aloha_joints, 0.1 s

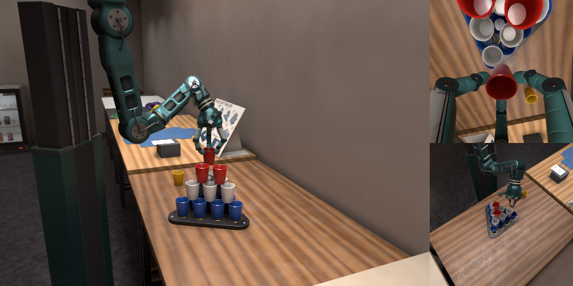R joints -48 3 124 -35 -102 -133, 335 194 998, -1 1 -100, -97 24 1, 44, tips 0 -30 152, 26 15 152, -26 15 152. Torso joints 805. Base. Camera 621 -944 1352, -22 94 -27, 97 23 1
[-0.836, 0.045, 2.169, -0.605, -1.789, -2.328, 0.30, 0.000, -0.030, 0.152, 0.026, 0.015, 0.152, -0.026, 0.015, 0.152, 0.805, 0.000, 0.000, 0.000]

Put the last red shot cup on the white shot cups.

[-0.718, 0.035, 2.177, -0.629, -1.797, -2.314, 0.20, 0.000, -0.023, 0.150, 0.017, 0.010, 0.149, -0.018, 0.010, 0.149, 0.805, 0.000, 0.000, 0.000]
